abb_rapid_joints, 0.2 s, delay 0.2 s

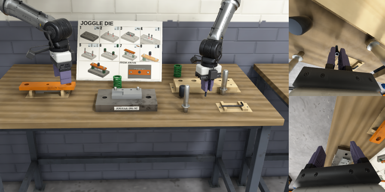R joints -44 34 -29 127 0 -73 123, 55 -224 174, -1 -1 -100, -98 -18 1, 70. L joints -24 55 -49 99 15 -42 56, 84 370 62, 1 0 -100, -1 100 0, 12. Torso joints 712. Base. Camera 1181 -300 636, -85 30 -44, 32 95 2
T_ROB_R: MoveAbsJ [-44.5,33.8,-29.0,126.6,0.5,-73.4,123.1], vmax, fine, tool0;
T_ROB_R: g_MoveTo 70.0;
T_ROB_L: MoveAbsJ [-24.2,54.6,-48.5,98.8,15.3,-42.5,55.9], vmax, fine, tool0;
T_ROB_L: g_MoveTo 12.2;
Set_torso [711.7];
Set_base [0.0,0.0,0.0];

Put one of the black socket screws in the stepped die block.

T_ROB_R: MoveAbsJ [-44.6,33.9,-28.9,126.7,0.5,-73.4,123.2], vmax, fine, tool0;
T_ROB_L: MoveAbsJ [-32.2,54.0,-42.4,113.9,9.8,-54.7,70.6], vmax, fine, tool0;
T_ROB_L: g_MoveTo 0.0;
Set_base [0.0,-0.1,0.0];
